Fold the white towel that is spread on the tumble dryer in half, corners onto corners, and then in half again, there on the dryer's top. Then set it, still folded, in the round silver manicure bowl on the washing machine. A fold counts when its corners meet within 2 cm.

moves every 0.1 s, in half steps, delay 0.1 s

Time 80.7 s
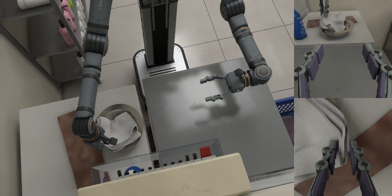C570 R439773297511598486466491406032e438713387 L547753351403517481481501598070e580736441

R492496483490500501526
R493476487492500495500
R494454495495498487507
R493432505498498480500
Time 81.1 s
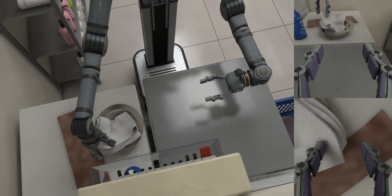C570 R437771294513597482466487407066e436712386 L547753351403517481481501598070e580736441

R490422515503496474511
R483414528508496467500
R476410540510496461514
R471404549513496457500
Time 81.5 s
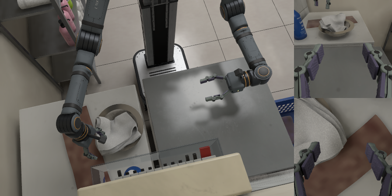C570 R436760296526595483466493406080e431710387 L547753351403517481481501598070e580736441

R471406551513496457500
R478432538509496469500
R490464523
hold
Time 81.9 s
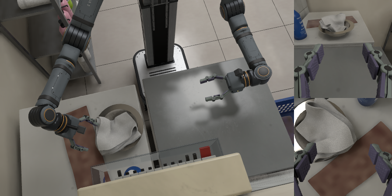C570 R430745303548587490468507406090e421705388 L547753351403518481481501598070e580736441

hold
hold
hold
hold
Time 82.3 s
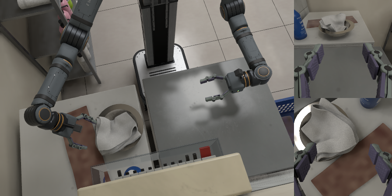C570 R430744304550586491469509405090e420704388 L547753351403517481481501598070e580736441

R502496504
R504496504
R504496504
hold
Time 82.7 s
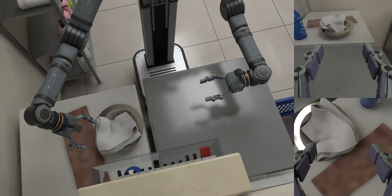C570 R430744304550586491469509405090e420704388 L547753351403518481481501598070e580736441

hold
hold
R502504502493490505497
R504512500487478513493
R506520497484470518500
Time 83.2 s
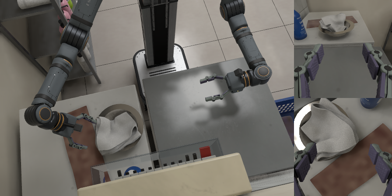C570 R430744304549587491471506404090e420704388 L547753351403518481481501598070e580736441

R506520497484466520490
R504520496484466520500
R504520496484466520497
R502520496486466519500
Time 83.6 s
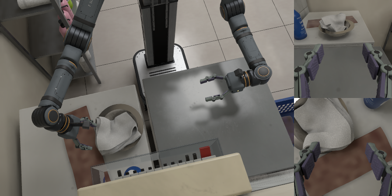C570 R431748303540591491491494401078e423706388 L547753351403518481481501598070e580736441

R502520496488466519497
R504520496488464519500
R504520496488464519496
R504520496488464519500
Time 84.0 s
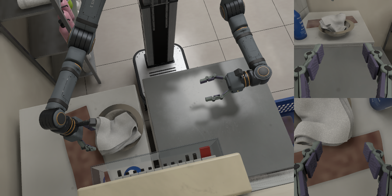C570 R431753301530595491517486403069e427707387 L547753351403518481481501598070e580736441

R504520496488466519497
R504522496488466519500
R504522496490464519497
R504522496490464519500
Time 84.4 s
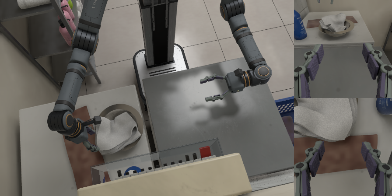C570 R432757300523597490536482409065e429709387 L547753351403518481481501598070e580736441

R504520496490464519497
R504522496490464519500
R504522496492464519496
R502522496492464519500
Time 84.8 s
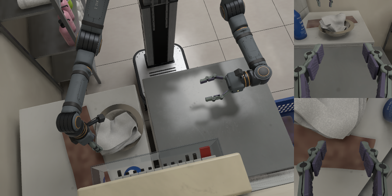C570 R432761299514598489558483420058e432711387 L547753351403518481481501598070e580736441

R504522498492466517500
R502514500495476514500
hold
hold
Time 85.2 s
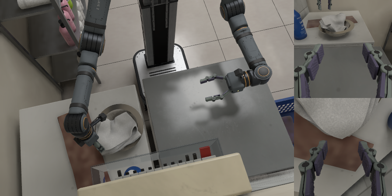C570 R433765298506599487573486433056e435713387 L547753351403518481481501598070e580736441

R502498502
hold
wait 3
R500520502498498502500
R500544500498498504500
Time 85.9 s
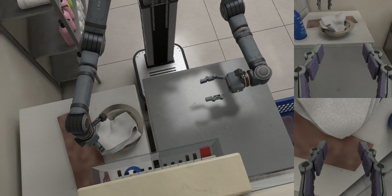C570 R433765298506599487573486433056e435713387 L547753351403517481481501598070e580736441

R500564500497498506500
R500562498499498508486
R502542500
R502518502500500504472
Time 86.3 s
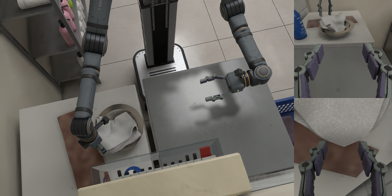C570 R432776297503599486575489435055e437713387 L547753351403518481480501598070e580736441

hold
R500498504500500500490
R500496504500500500490
R502496502500500500490
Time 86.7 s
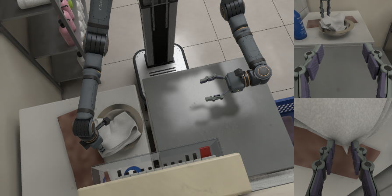C570 R433777297502599486575489435031e438713386 L547753351403517481481501598070e580736441

R502496504500500500490
R502498504502500500490
R500498504502500500490
R500498502500500500490
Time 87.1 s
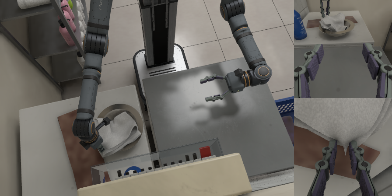C570 R433777297502599487575490434018e439713386 L547753351403517481481501598070e580736441

R500496502500500500491
R502496504500500500494
hold
hold
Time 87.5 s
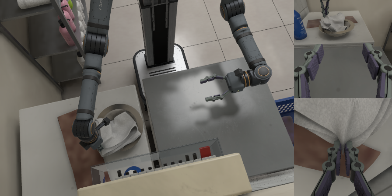C570 R433777297502599487575490434005e439712386 L547753351403517481481501598070e580736441

hold
hold
R500498502498500500490
hold
hold
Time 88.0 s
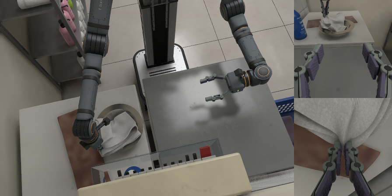C570 R433777297502599487575490434004e439713386 L547753351403517481481501598070e580736441

hold
R508494499496494500500
R513492493494490499500
R519490490492486499500
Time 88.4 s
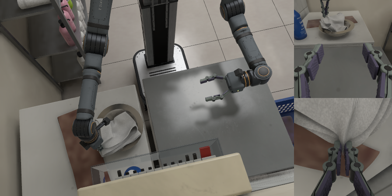C570 R433777297502599486576489436004e439713386 L547753351403517481481501598070e580736441

R519490490492486499515
R515492493494490497500
R508492497496494498534
R502492500498498496500
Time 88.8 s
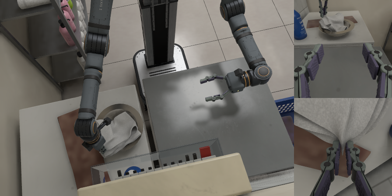C570 R436776295504598482580486442012e439713386 L547753351403517481481501598070e580736441

R500492502500498496540
R498490504
R500484504503502494523
R495464506505510486500
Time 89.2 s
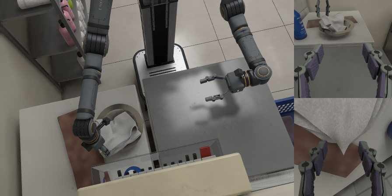C570 R436774295507598483580484442065e439712386 L547753351403517481481501598070e580736441

R493442507510520479506
R489432511513526473500
R491434511515530471508
R489440511515530471500
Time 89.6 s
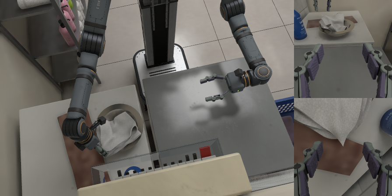C570 R434766295517598487571479433073e436709384 L547753351403517481481501598070e580736441

R491444509515532471508
R491446509515532471500
R491446511515532471507
R491444511513530471500
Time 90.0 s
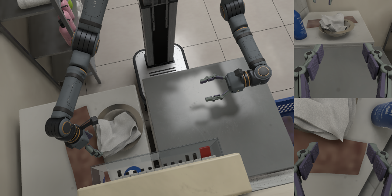C570 R432756296532594491552475418086e432702382 L547753351403517481481501598070e580736441

R491446511513528471500
R493462509510520481500
R497478506505510490500
hold
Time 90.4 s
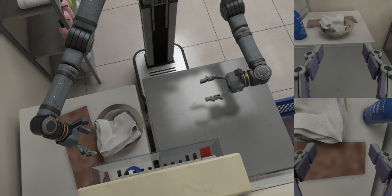C570 R430748297544589492535475410090e428696380 L547753351403518481481501598070e580736441

hold
hold
R529512529508498497475
R557528554519494496460
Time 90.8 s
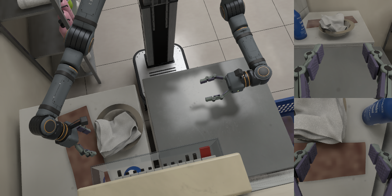C570 R431748297544589492535475410090e428696380 L547753351403517481481501598070e580736441

R577540572525492495460
R581540575527490493460
R581540575527490493460
R579540573525490493460
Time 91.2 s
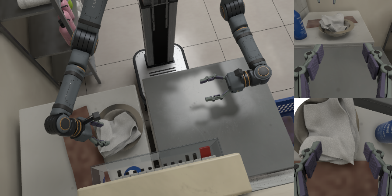C570 R445756310547588509539488409061e431708385 L547753351403518481481501598070e580736441

R570538564521494496460
R559538552516496498460
R550546537512498499468
R543556527508502499500
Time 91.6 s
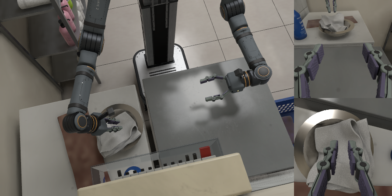C570 R456764319548585520541498409003e434715389 L547753351403517481481501598070e580736441

R543560515502504500500
R542554506498506502500
R543536496494506501500
R541516490492504499500
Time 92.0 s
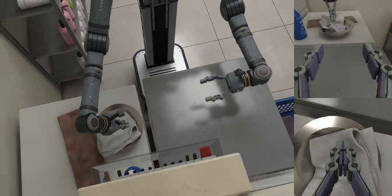C570 R462773320548585519539499408000e438718391 L547753351403518481481501598070e580736441

R540502484492502497500
R540498482492502497500
R540496482492502497500
R540494482490502497514
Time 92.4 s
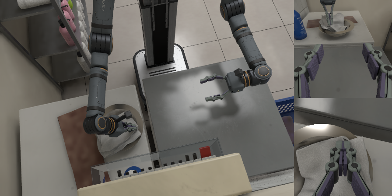C570 R469774317550585515538494408000e442719390 L547753351403518481481501598070e580736441

R534472483492500495507
R524448484493496493510
R500428484494496495500
R476422483494496497527
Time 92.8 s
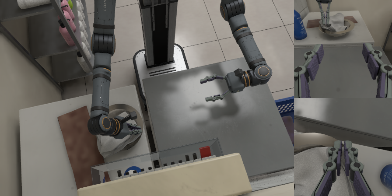C570 R475769314552585511538489408007e444718389 L548753351403517481481501598070e580736441

R446434478496500500500
R422450474496504502535
R401460470494510503500
R387462464489514505529
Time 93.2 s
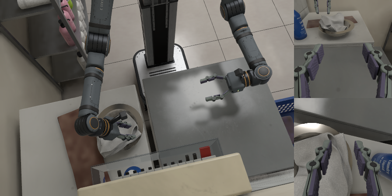C570 R465758309552585509538486408048e440714386 L548753351403517481481501598070e580736441

R379462463487516507500
R377462463485516507534
R377462463481516508500
R383464466479518508500
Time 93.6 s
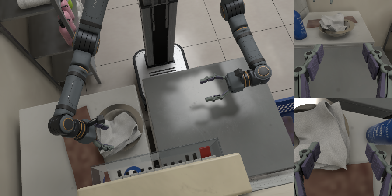C570 R441751301549587496529479406091e429704384 L547753351403518481481501598070e580736441

R418474477
hold
hold
hold
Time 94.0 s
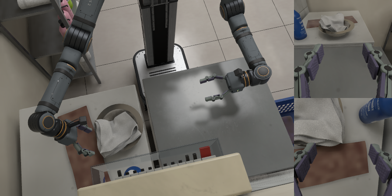C570 R430748297547587488524474406090e425700383 L547753351403518481481501598070e580736441

hold
hold
hold
hold
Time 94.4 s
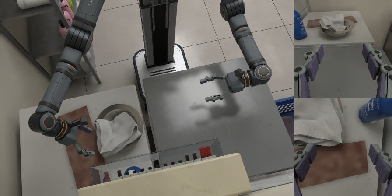C570 R431748297547587488524474407090e425701383 L547753351403517481481501598070e580736441

hold
hold
hold
hold
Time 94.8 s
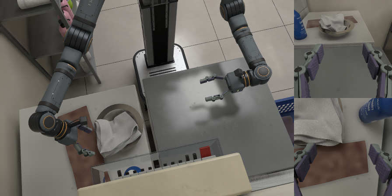C570 R431748297547587488524474407090e425701384 L547753351403518481481501598070e580736441

hold
hold
hold
hold
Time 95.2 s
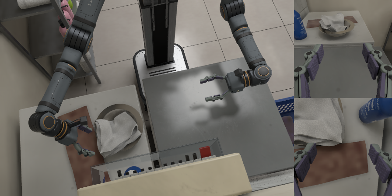C570 R431748297547587488524474407090e425701383 L547753351403518481481501598070e580736441

done
